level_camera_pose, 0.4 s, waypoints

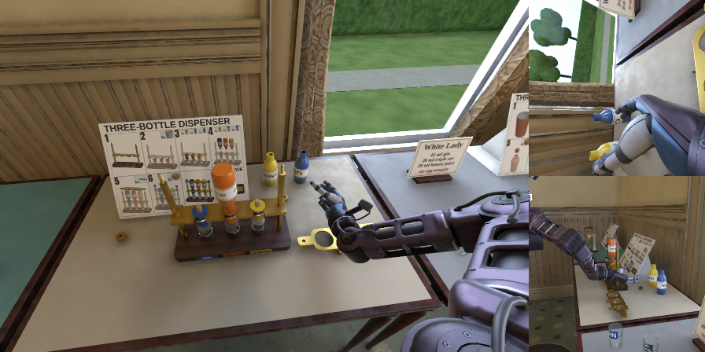R 156 471 463, -58 -21 79, 55 61 57, 76, tips 13 -5 105, 20 84 105, 5 84 105, -8 34 55, -18 33 50. Base. Head -23 43. Camera 616, 0 69 73, 100 0 0
R539618366442479579555561557076t500500500i500500500m500500500r500500500l500500500 B500500500 E500500

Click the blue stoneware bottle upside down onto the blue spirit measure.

R539617365442479579556560557075m500499500 B506486507
